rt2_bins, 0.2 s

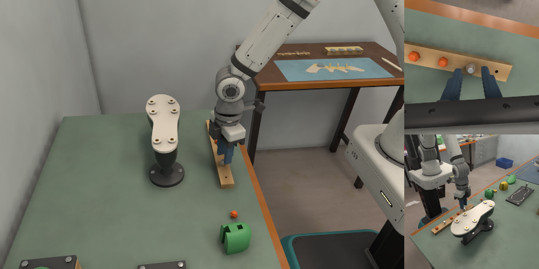R 531 -76 836, 0 -1 -100, -33 94 0, 30. Camera 666 557 1404, -9 -79 -61, -100 9 2

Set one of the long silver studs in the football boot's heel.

0 129 127 117 128 128 128 185
